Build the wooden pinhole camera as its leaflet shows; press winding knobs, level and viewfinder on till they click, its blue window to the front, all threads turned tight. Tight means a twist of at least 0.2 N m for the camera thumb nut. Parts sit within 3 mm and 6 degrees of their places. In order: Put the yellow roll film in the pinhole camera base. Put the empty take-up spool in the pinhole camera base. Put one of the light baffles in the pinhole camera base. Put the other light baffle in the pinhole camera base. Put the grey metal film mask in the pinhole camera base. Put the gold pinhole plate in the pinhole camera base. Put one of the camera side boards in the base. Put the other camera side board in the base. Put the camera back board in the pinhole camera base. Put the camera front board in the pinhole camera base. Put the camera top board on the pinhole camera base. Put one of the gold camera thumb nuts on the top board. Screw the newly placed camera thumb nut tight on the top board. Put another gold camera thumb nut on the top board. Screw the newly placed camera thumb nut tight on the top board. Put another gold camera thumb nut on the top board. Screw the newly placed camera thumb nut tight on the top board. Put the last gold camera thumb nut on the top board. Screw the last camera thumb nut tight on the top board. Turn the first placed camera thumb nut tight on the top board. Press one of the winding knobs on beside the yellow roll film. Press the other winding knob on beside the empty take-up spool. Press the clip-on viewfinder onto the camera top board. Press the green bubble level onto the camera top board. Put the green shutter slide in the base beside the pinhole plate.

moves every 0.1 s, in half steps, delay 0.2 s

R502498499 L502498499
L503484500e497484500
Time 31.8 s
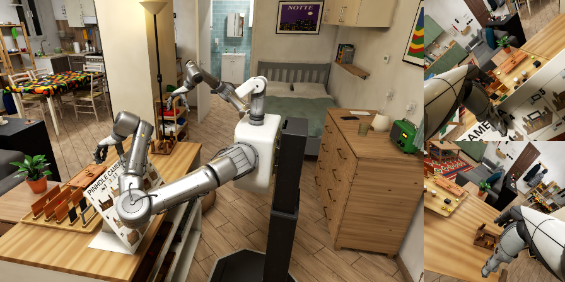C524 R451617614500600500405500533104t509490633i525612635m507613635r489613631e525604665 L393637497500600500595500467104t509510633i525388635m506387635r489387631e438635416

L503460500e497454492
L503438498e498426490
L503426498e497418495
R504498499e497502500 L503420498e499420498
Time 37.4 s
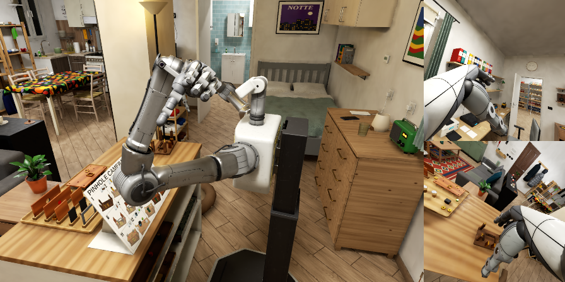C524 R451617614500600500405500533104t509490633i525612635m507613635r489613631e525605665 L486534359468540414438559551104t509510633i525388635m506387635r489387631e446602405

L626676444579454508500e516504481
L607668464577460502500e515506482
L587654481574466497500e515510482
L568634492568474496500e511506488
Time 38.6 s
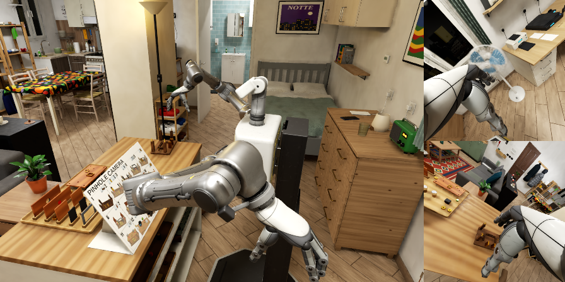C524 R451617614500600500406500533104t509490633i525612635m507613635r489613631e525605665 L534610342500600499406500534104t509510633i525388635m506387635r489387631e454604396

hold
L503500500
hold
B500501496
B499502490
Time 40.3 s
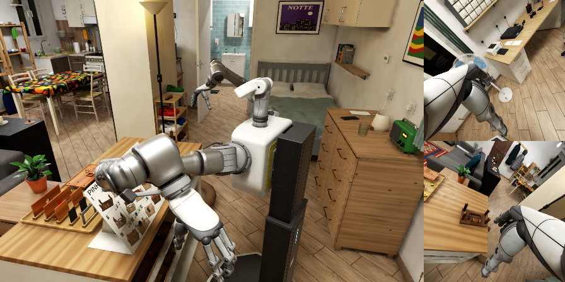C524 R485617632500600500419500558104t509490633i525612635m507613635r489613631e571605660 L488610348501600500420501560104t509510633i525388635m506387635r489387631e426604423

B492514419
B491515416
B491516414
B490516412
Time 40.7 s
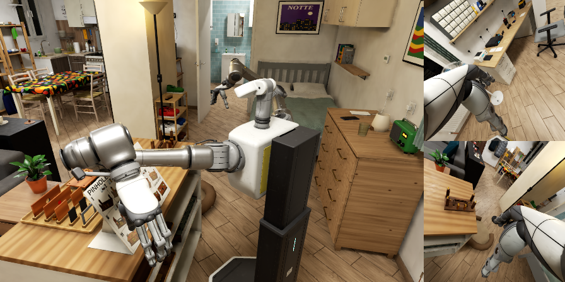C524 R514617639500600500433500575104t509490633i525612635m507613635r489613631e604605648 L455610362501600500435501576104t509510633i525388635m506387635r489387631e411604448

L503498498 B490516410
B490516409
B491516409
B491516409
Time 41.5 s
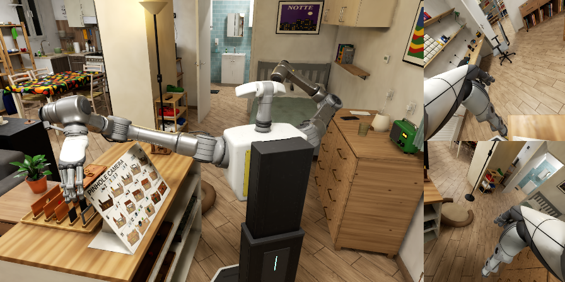C524 R582617631500600500478500598104t509490633i525612635m507613635r489613631e665605594 L395610417500600499480501598104t509510633i525388635m506387635r489387631e398604514

B492514418
B492514422
B492513426
B492513430
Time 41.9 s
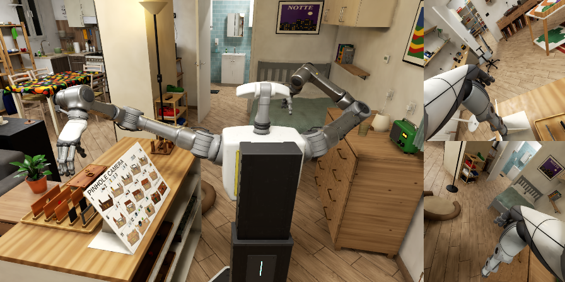C524 R611617615500600500502500600104t509490633i525612635m507613635r489613631e682605560 L377610452500600499504501600104t509510633i525388635m506387635r489387631e405604545

B492512434
B493511439
B494509444
B495508450
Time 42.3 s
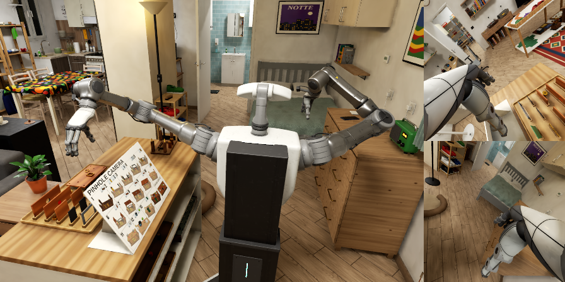C524 R631617597500600500522500597104t509490633i525612635m507613635r489613631e690605528 L370610484500600499524501597104t509510633i525388635m506387635r489387631e415604570

B495508456
B496507462
B496506469
B497504475
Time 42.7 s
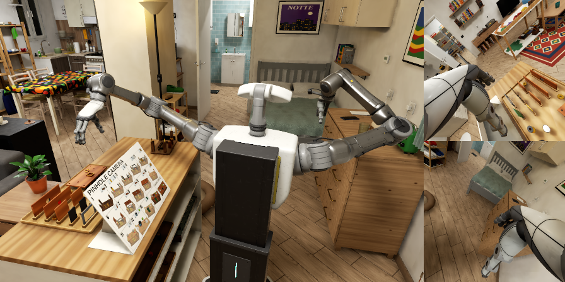C524 R644617581500600500537500593104t509490633i525612635m507613635r489613631e692605505 L369610508500600499538501592104t509510633i525388635m506387635r489387631e426604586

B498503482
B499502489
hold
hold
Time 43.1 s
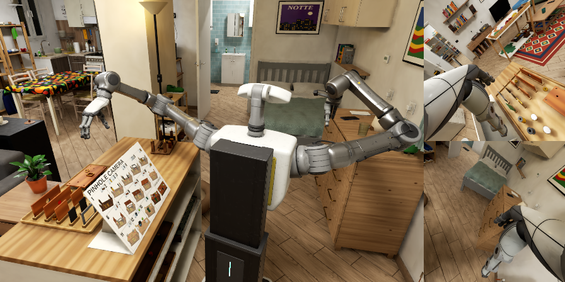C524 R649617572500600500543500590104t509490633i525612635m507613635r489613631e692605492 L369610520500600499545501589104t509510633i525388635m506387635r489387631e433604594

hold
hold
hold
hold
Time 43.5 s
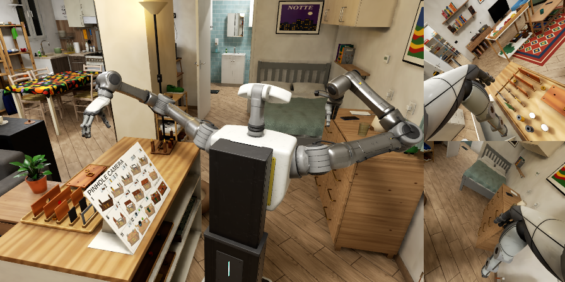C524 R649617572500600500544500590104t509490633i525612635m507613635r489613631e691605491 L370610522500600499546501589104t509510633i525388635m506387635r489387631e433604595

Lr500503500
Lr499526500
Li501500500r499558481
Lr500561454
Lr501536447
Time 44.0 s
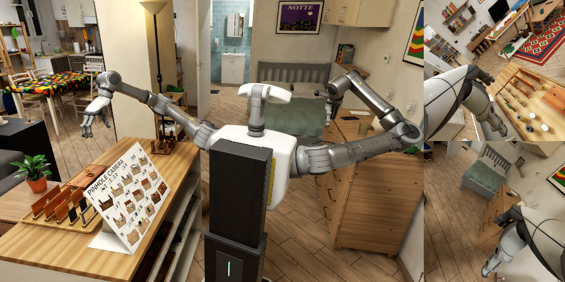C524 R650617572500600500544500590104t509490633i525612635m507613635r489613631e691605491 L370610522500600499546501589104t509510633i525388635m506387635r488406632e433604595

Lr502511466
Lr501502488
Lr501500494
L502504496500498500500t501496501i500503501m500502500
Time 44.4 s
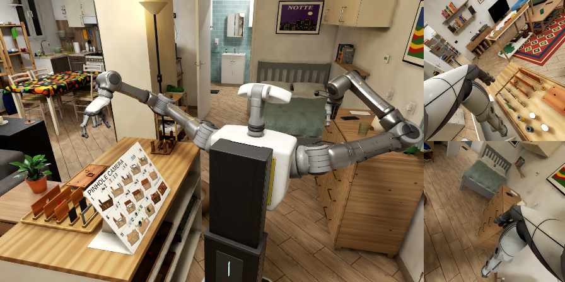C524 R650617572500600500544500590104t509490633i525612635m507613635r489613631e691605491 L370610522500600499546501589104t509510633i526388635m506387635r489457577e433604595

L505524494500490500500t501493501i500506501m500506500r500499497
L507546493500480500500t502490500i500509500m500509500
L511566492500470500500t502490500i500510500m500510500
L513578491500464500500t502490500i500509499m500510500
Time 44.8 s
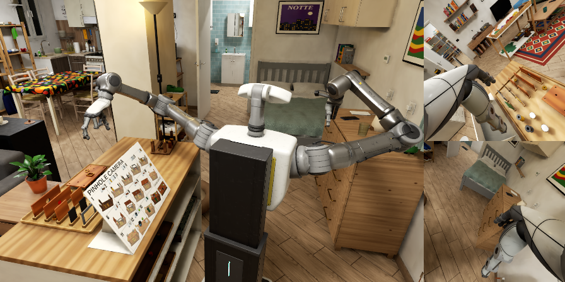C524 R650617572500600500544500590104t509490633i525612635m507613635r489613631e691605491 L370613521500600499542501591096t510504634i526393636m506392635r490456572e433605595

L513582491500464500500t502490500i500509500m500510500
L514582488500464500500t502490500i500510500m500510500
L515582490500464500500t502490500i500510500m500511500
L513584491502464499500t502490500i500511500m500511500
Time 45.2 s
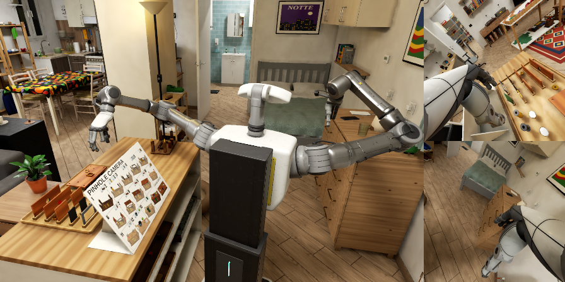C524 R649617572500600500544500590104t509490633i525612635m507613635r489613631e691605491 L373629520500600500518501598069t512491634i526406635m506405635r489456572e435613598

L513586491502466499500t502491500i500511500m500511500
L510588490500470500500t500500501i500501500m500503500
L507584493500478500500t500492499i500504499m500504499r500500498
L505580497500486500500t500501500i500503500m500502500r500501500
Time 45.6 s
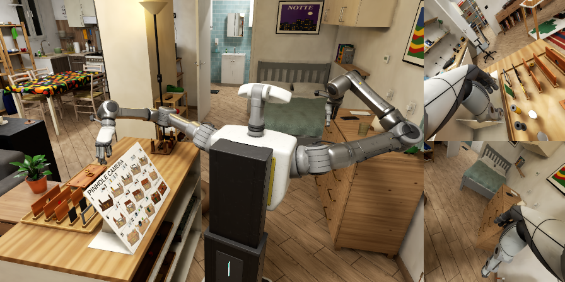C524 R649617572500600500544500590104t509490633i525612635m507613635r489613631e691605491 L375647518500600500493500600044t514479634i526420636m506419635r489456572e435622598

L505574497t500497500i500505500m500505500
L503568498t500497500i500501500m500501500
L500564497500500500500t501482496i499507498m500507498r500499498
L500554497t500499500i500501500m500501500r500499500e511520505
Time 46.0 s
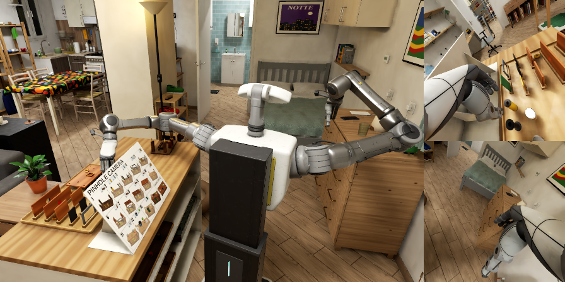C524 R649617572500600500544500590104t509490633i525612635m507613635r489613631e691605491 L376664518500600500485500599039t514478634i526423635m506422635r489457571e437629598

L500532497t500498500i500501500m500501500
Lt499507502i500497501m500498501
Lt499504501
hold
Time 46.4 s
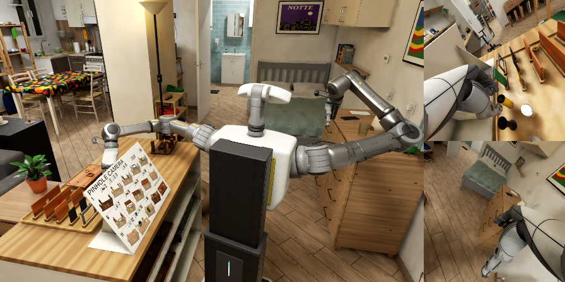C524 R649617572500600500544500590104t509490633i525612635m507613635r489613631e691605491 L376673518500600500485500599030t515471634i525425635m506425635r489456571e438633599

hold
L500502497
L502516489
L503532481
L503540483
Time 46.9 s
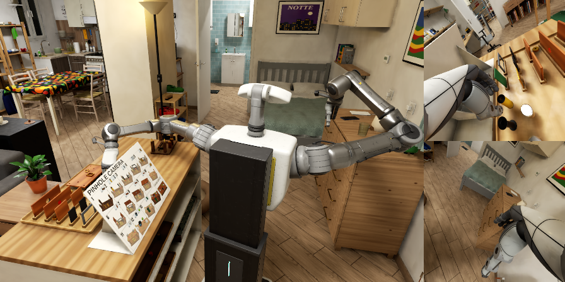C524 R650617572500600500544500590104t509490633i525612635m507613635r489613631e691605491 L376673518500600500485500599035t514475634i525424635m506424635r489456571e438634599

L501538492
L500524497
L502510499
hold
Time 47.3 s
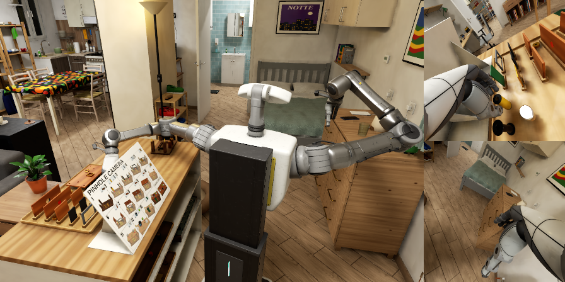C524 R649617572500600500544500590104t509490633i525612635m507613635r489613631e691605491 L376681516500600500485500599035t514475634i525424635m506424635r489456571e437637598

hold
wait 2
Lt501495500i500503500m500503500
Lt501493500i500504500m500504500
Li500505500m500504500
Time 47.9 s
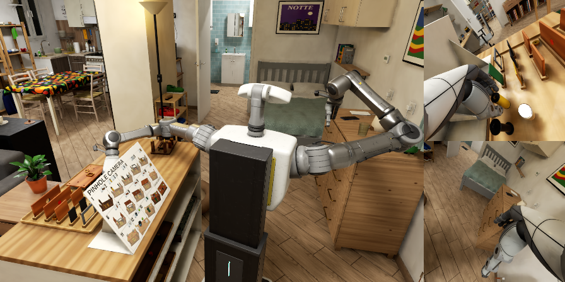C524 R650617572500600500544500590104t509490633i525612635m507613635r489613631e691605491 L376682516500600500485500599035t514475634i525424635m506424635r489456571e438638598

Lt501495500i500505500m500504500
Lt501495500i500505500m500504500
Lt501495500i500505500m500504500
Lt500500499i501500500m500504500
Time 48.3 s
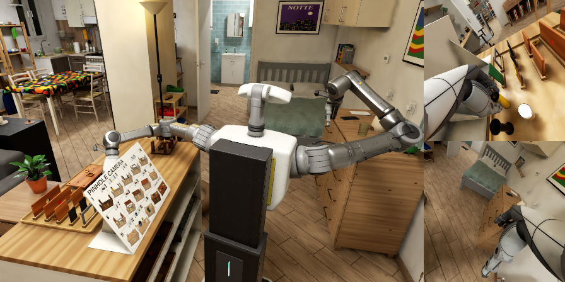C524 R650617572500600500544500590104t509490633i525612635m507613635r489613631e691605491 L376682516500600500485500599023t515468635i525429635m506429635r489456571e438638598

Lt500501499m500504500
Lm500504500
Lm500504500
Lt500501500i499500500m500505500
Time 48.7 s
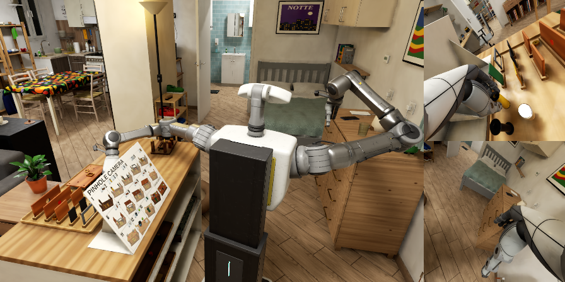C524 R650617572500600500544500590104t509490633i525612635m507613635r489613631e691605491 L376682516500600500485500599019t516467634i526430636m506434635r489456571e438638598

Lm501502500
Lt500495499i499503499m500501499r500500499
Lt501490498i500505499m500501499r500500497
L500488497t501491498
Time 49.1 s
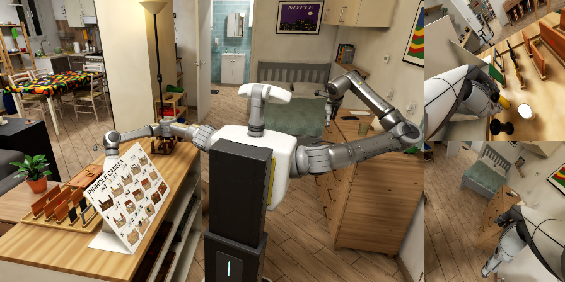C524 R649617572500600500544500590104t509490633i525612635m507613635r489613631e691605491 L376682516500600500485500599019t515469634i525430636m507438636r489456571e438638598

L502468496t500493498m500503498r500500497
L502446496t500492498i499505499m500504498r500500497
L502426496t501490497i499506498m500505497r500500497
L500412497t501490497m500505498r500500497e494460502
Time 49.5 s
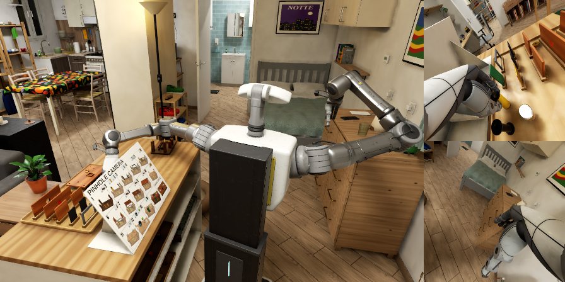C524 R649617572500600500544500590104t509490633i525612635m507613635r489613631e691605491 L376680516500600500485500599015t516465634i526431635m507437635r489456568e438637598

L500406497t501489497i499506498r500499497e489454498
L500412497t501487496i499507498m499506498r500499497
L500426497t501485495i498508497m499507497r500499497
L500448497t501485495
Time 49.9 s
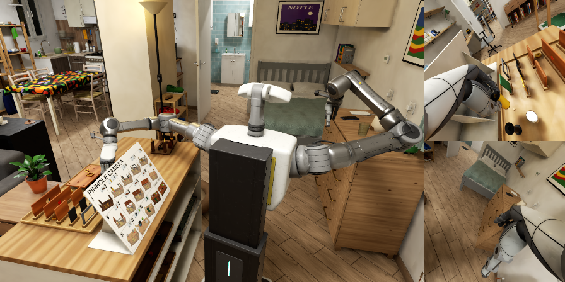C524 R650617572500600500544500590104t509490633i525612635m507613635r489613631e691604491 L376663516500600500485500599014t516465634i526432635m507438635r489456564e436629598

L500474497t501485496i498509498r500499498
Lt501491498i499506499m500504499
Lt501491498r499499499
Lt501490497
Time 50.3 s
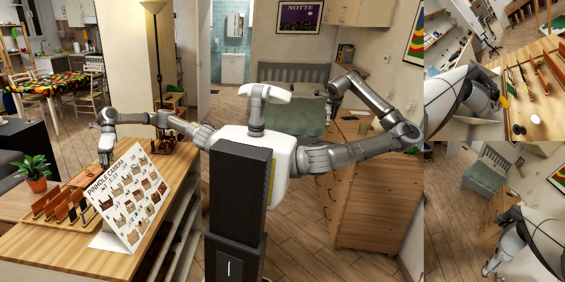C524 R650617572500600500544500590104t509490633i525612635m507613635r489613631e691605491 L376652516500600500485500599013t516465633i525432635m506439635r489455561e434625597

Lt501490497m500504498
Lt501490497
L502500496t501490497
Lt501490497
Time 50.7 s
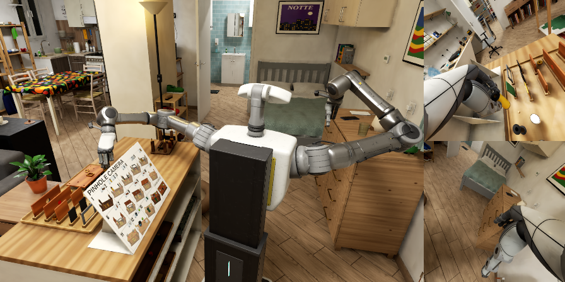C524 R649617572500600500544500590104t509490633i525612635m507613635r489613631e691605491 L376652516500600500485500599014t516465634i525432635m506438635r488454560e434625597

Lt500490497
Lt500490497
Lt500490497
L503498500500502500500t500490497
L506498515500510500500t500490497
L511498534500522500500t500490497
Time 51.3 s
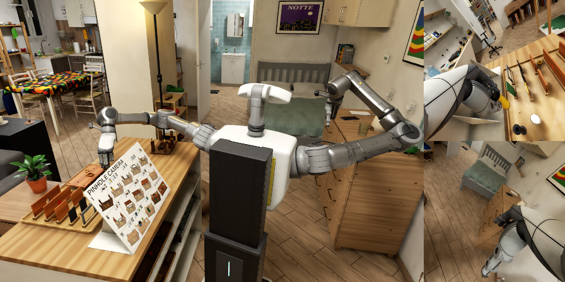C524 R650617572500600500544500590104t509490633i525612635m507613635r489613631e691605491 L377652516500600500485500599014t516465634i525432635m507438635r488454560e434625597

L516498547500532500500t500490497
L518498553500538500500t500489497i499507498
L518498558502538499500t500487497i499508498m500505498
L518498558502538499500t501486495i499509497m500506497
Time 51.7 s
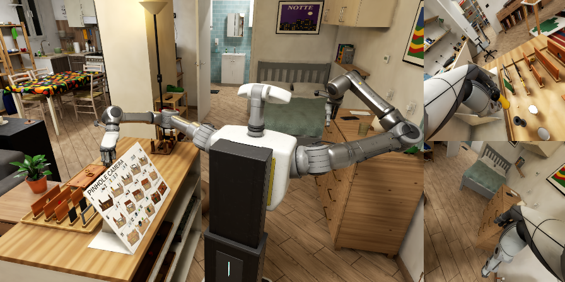C524 R649617572500600500544500590104t509490633i525612635m507613635r489613631e691605491 L378652522500600500498500600014t516465634i525432635m507438635r488454560e441626602

L517498556503538500500t501485495
L517498556501538502500t501485495
L517498556500538500500t501485495
L518498558502538499500t501485495e570488527
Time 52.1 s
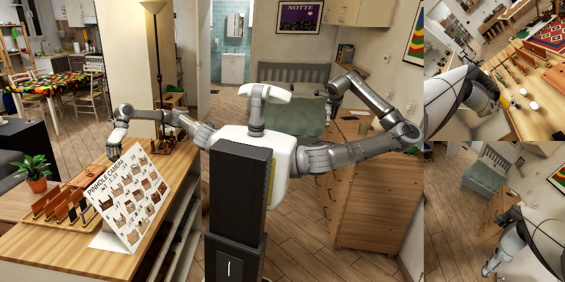C524 R649617572500600500544500590104t509490633i525612635m507613635r489613631e691605491 L382652534500600501526499597013t516465634i526433635m507439635r488454560e454627609

L518498558503540500500t501485495
L517498556503540500500t501485495
L517498556500538500500t501485495
L517498556500538500500t501485495
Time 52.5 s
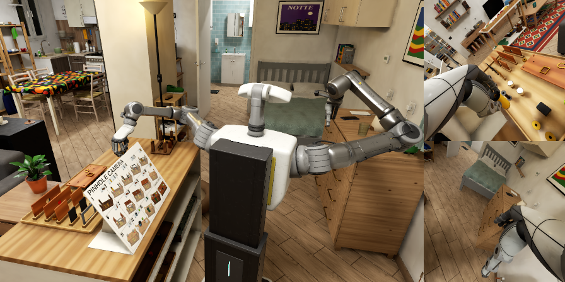C524 R650617572500600500544500590104t509490633i525612635m507613635r489613631e691604491 L385652547500600501551499586013t516465634i526432635m507439635r488454560e467625614

L518498558502538499500t500490497i499506498m500503498
L518498558503538500500t500490497
L516498557501538502500t500490497
L516500557501540502500t500490497m499504499
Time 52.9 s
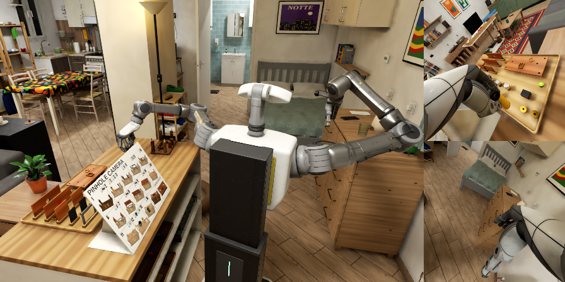C524 R650617572500600500544500590104t509490633i525612635m507613635r489613631e691604491 L389652559500600501573499569014t516465634i526432635m507438635r488454560e479622616

L517500556502540499500t500490497
L518498558502538499500t500490497
L518498558502538499500t500489497i499507498
L516498557503538500500t500490497
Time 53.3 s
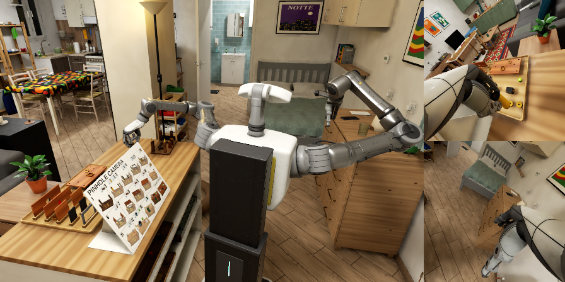C524 R650617572500600500544500590104t509490633i525612635m507613635r489613631e691604491 L393652571500600501589499546014t516465634i526432635m506438635r488454560e489619617

L516498557503540500500t500489497m500504498e540474499
L516498557501540502500t500489497e537474496
L518498558500538500500t500490497
L518498558502538499500t500490497m500503499
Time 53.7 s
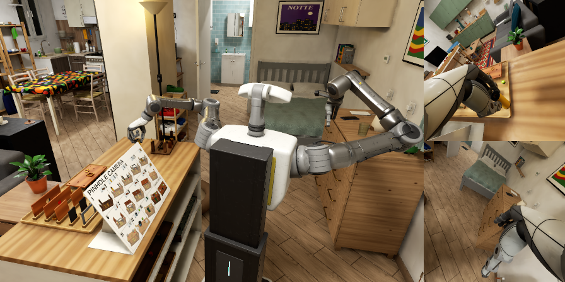C524 R650617572500600500544500590104t509490633i525612635m507613635r489613631e691605491 L396652584501600502598499520014t516465634i526432635m506438635r488454560e497615617

L517500556502538499500t500490497
L516498557503540500500t500489497
L516498557503540500500t500487497i498508498m500505498
L517498559503538500500t500486496
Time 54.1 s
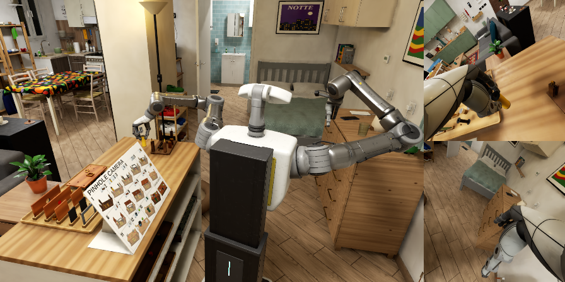C524 R650617572500600500544500590104t509490633i525612635m507613635r489613631e691605491 L400652596501600501600499492014t516465634i526432635m506438635r488454560e503610617

L517498559502538499500t501485495i498509497m500506497
L517498556502538499500t500485495i499510497
L516498557503540500500t500486496
L517498559503540500500t500486496m500505498
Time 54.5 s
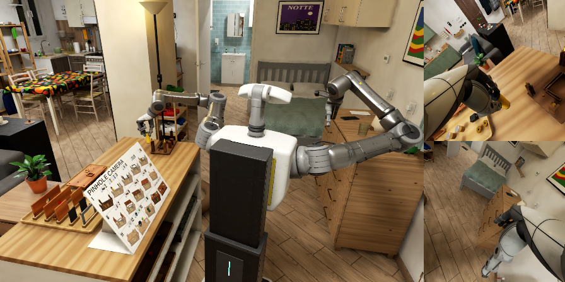C524 R650617572500600500544500590104t509490633i525612635m507613635r489613631e691605491 L403652609501600501594499465013t516465634i525432635m506438635r488454560e506607616

L516498557502538499500t500485495
L517498556502538499500t500485495i498509497
L516498557503538500500t500485495
L516498557503538500500t500485495e499484498
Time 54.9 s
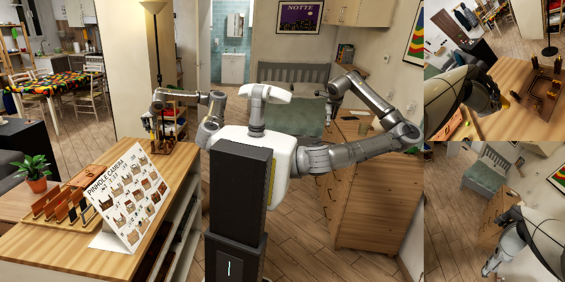C524 R650617572500600500544500590104t509490633i525612635m507613635r489613631e691605491 L407652621502600501581499441013t516465634i526433635m507439635r488454560e506604616

L515498550502534499500t500485495
L511498541502528499500t500485496
L506498523500516500500t500485496
L502498506t500491497i499507498m500503499
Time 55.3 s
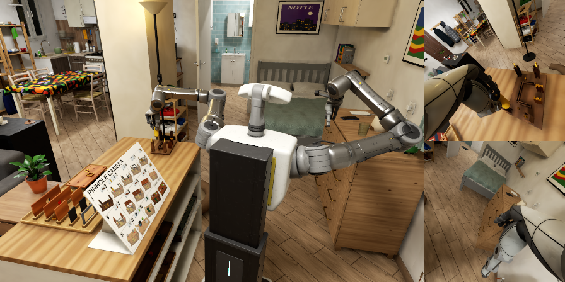C524 R650617572500600500544500590104t509490633i525612635m507613635r489613631e691605491 L411652633502600501562500422013t516465634i526432635m507438635r488454560e505601615

Lt500490497
L499498496503500500500t500490497
Lt500490497
Lt500490497
